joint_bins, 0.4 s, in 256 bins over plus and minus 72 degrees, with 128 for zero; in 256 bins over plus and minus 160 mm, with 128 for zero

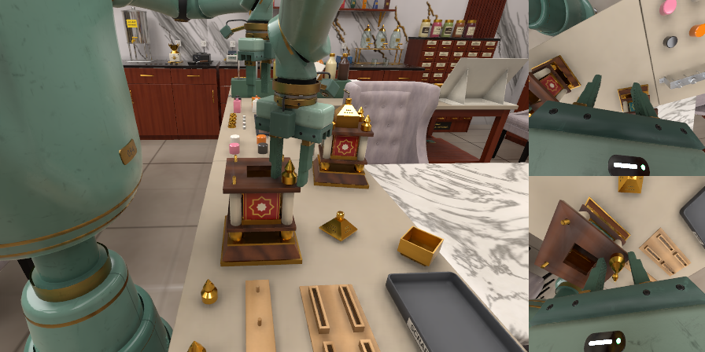R joints 93 10 -111 94 -113 82 8, 400 -2 172, -2 0 -100, 80 -60 -2, 39. L joints 71 72 -72 122 120 -112 50, 364 332 250, 0 0 -100, 57 82 0, 54. Torso joints 457. Base. Camera 325 -437 386, 7 89 -44, 100 -7 2

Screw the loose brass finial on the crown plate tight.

130 127 126 128 130 126 106 91 128 128 128 128 128 128 128 124 128 128 128 128
